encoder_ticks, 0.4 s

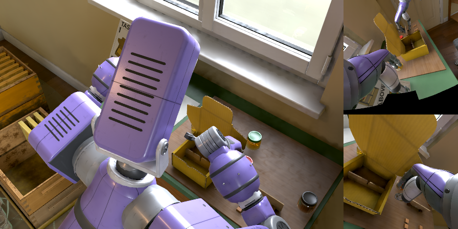R joints 77 16 -65 117 19 -106 65, 461 26 116, 0 -5 -100, 100 9 0, 23, tips 15 28 124, 21 66 125, 4 66 126, -13 66 121. L joints 48 49 5 97 83 -99 -52, 458 341 143, 0 0 -100, -41 91 0, 73, tips 15 -3 124, 21 -90 125, 4 -91 125, -12 -91 122. Torso joints 412. Base. Camera -141 -379 1071, 47 51 -72, 74 -67 0
2927,2231,1304,3380,2267,843,2787,23,15,28,124,21,66,125,4,66,126,-13,66,121,2595,2605,2109,3151,2996,925,1452,73,15,-3,124,21,-90,125,4,-91,125,-12,-91,122,412,0,0,2048

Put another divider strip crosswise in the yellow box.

2927,2354,1330,3434,2304,867,2721,22,15,28,124,21,66,125,4,66,126,-13,66,121,2593,2605,2108,3150,2995,926,1450,73,15,-2,125,21,-90,125,4,-90,125,-12,-92,122,413,0,0,2048
